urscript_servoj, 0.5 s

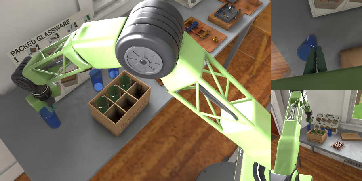R joints -6 46 82 0 52 24, 973 97 98, 0 0 -100, -30 -95 0, 5. Torso joints 555. Base. Camera 491 384 907, 20 -52 -83, -93 -38 1
servoj([-0.1056, 0.8050, 1.4381, 0.0009, 0.8998, 0.4128])
rq_move(242)
set_torso([0.555])
set_base([0.000, 0.000, 0.0000])

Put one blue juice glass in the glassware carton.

servoj([-0.1058, 0.7898, 1.4253, -0.0003, 0.9279, 0.4133])
rq_move(255)
set_base([0.000, 0.000, -0.0001])
